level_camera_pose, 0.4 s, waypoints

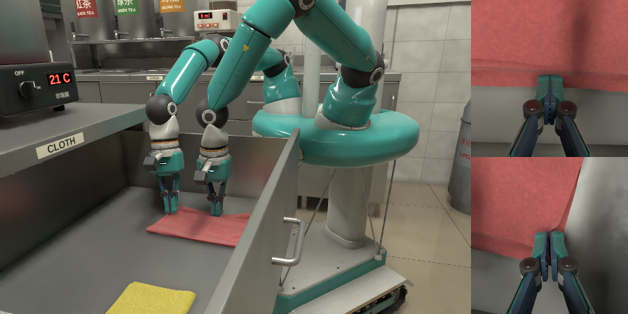R -165 360 694, 5 98 -20, -99 7 9, 2. L -55 367 686, 0 100 0, -96 0 29, 0. Camera 990, -1 32 95, 100 3 0
R459590424505598480401507509002 L486592421500600500404500529000

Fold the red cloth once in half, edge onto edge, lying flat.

R459589424504598480401506509000
